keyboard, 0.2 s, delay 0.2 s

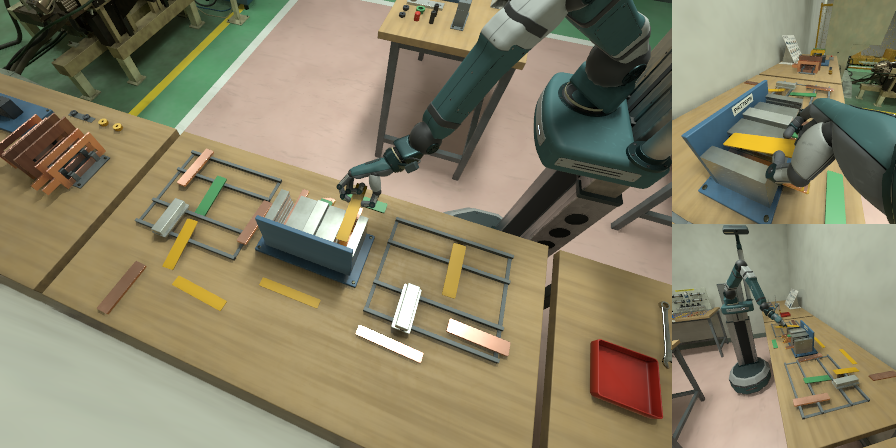R 43 700 460, -26 75 -60, -93 -4 36, 15, tips 17 25 106, 17 66 109, 6 44 65. Base. Camera 842, -1 87 50, 100 1 0

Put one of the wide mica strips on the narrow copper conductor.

> x3
